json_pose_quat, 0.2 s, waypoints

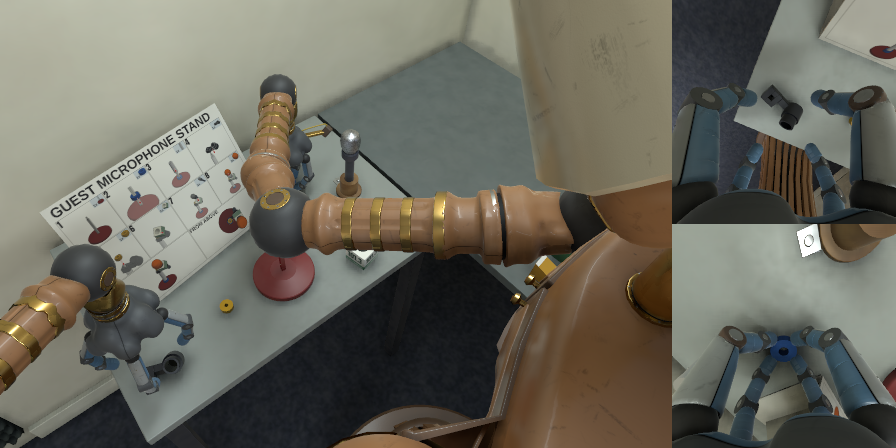R 760 -284 21, 0 0 -100, -25 97 0, 35, tips 0 -27 179, 27 0 180, 0 27 180, -29 0 180. L 598 244 107, 0 0 -100, 89 -45 0, 107, tips 0 63 178, 63 0 178, 0 -63 178, -63 0 178. Camera 103 276 973, 39 -45 -80, -75 -66 0
{"right": {"position": [0.760, -0.284, 0.021], "rotation": [0.001, -0.126, 0.992, 0.001], "gripper": 0.035, "thumb": [0.000, -0.027, 0.179], "index": [0.027, 0.000, 0.180], "middle": [0.000, 0.027, 0.180], "ring": [-0.029, 0.000, 0.180]}, "left": {"position": [0.598, 0.244, 0.107], "rotation": [0.002, 0.853, 0.523, -0.001], "gripper": 0.107, "thumb": [0.000, 0.063, 0.178], "index": [0.063, 0.000, 0.178], "middle": [0.000, -0.063, 0.178], "ring": [-0.063, 0.000, 0.178]}}

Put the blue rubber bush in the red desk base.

{"right": {"position": [0.760, -0.284, 0.028], "gripper": 0.018, "thumb": [0.000, -0.016, 0.175], "index": [0.015, 0.001, 0.173], "middle": [0.000, 0.014, 0.173], "ring": [-0.014, 0.000, 0.173]}, "left": {"thumb": [0.000, 0.064, 0.178], "index": [0.063, 0.000, 0.179], "middle": [0.000, -0.063, 0.179], "ring": [-0.063, 0.000, 0.179]}}
